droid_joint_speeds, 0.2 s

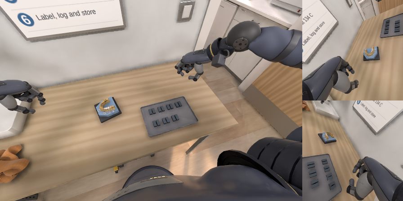R joints 121 79 -116 127 93 -53 9, 442 -256 199, 0 2 -100, 78 63 1, 9, tips 17 30 106, 18 64 108, 7 44 74, -10 40 66, -21 39 59. L joints 93 87 -84 122 98 -61 -5, 440 310 203, 0 0 -100, -77 64 0, 11, tips 15 -29 124, 15 -66 126, 6 -43 74, -10 -40 66, -21 -39 59. Torso joints 731. Base. Camera 120 -19 552, 56 -15 -81, -26 -97 0

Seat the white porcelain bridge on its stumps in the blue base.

[0.02, 0.13, 0.06, -0.06, 0.15, -0.13, -0.31, 0.90, 0.000, 0.000, 0.000, 0.000, 0.000, 0.000, 0.000, 0.000, 0.000, 0.000, 0.000, 0.000, 0.000, 0.000, 0.000, 0.00, 0.00, 0.00, 0.01, -0.01, 0.00, 0.01, 0.89, 0.000, 0.000, 0.000, 0.000, 0.000, 0.000, 0.000, 0.000, 0.000, 0.000, 0.000, 0.000, 0.000, 0.000, 0.000, 0.000, 0.000, 0.000, 0.00]
